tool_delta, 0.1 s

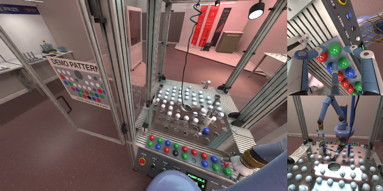R 522 717 163, 1 100 0, -98 1 -17, 55, tips 0 -36 147, 31 18 147, -30 18 147. Base. Head 20 39. Camera 779, 0 63 78, 100 0 0

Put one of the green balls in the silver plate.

R500500504500500500499t500501500i498499500m501499500 B500500500 E499500
